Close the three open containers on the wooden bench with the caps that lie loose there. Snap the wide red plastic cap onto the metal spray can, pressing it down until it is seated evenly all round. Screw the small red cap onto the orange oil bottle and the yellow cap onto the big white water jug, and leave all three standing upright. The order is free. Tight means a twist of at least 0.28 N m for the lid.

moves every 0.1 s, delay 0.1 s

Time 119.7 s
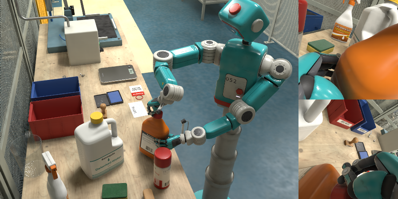C536 R504692483498600501422498562000t520544570i513530578m502538580r494529537l486527534e516654524 L512718477421525556558501581051t505510580i519450583m504448585r493446581l482446573e597693490

R503500500t495504497
hold
hold
L500498502t511467500
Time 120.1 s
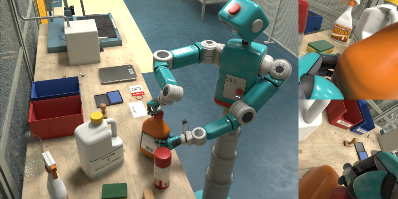C536 R504692483498600501422498562000t519545570i513530578m501536579r494529537l486527534e516654524 L512718477421525556558501581051t506510580i519449583m504447585r493446581l482446573e597693490

hold
hold
Ri500494497
hold
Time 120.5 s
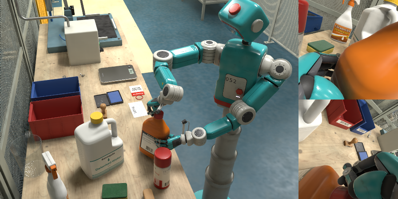C536 R504692483498600501422498562000t520545570i513530578m501536579r494529537l486527534e516654524 L512718477421525556558501581051t506510580i519449583m504448585r493447581l482446573e597693490

Rt495503498
hold
hold
hold
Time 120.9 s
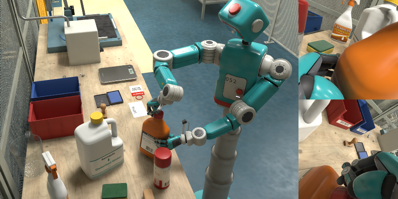C536 R504692483498600501422498562000t521544570i514529577m501536579r494529537l486527534e516654524 L512718477421525556558501581051t506510580i519449583m504448585r493447581l482446573e597693490

hold
hold
hold
hold
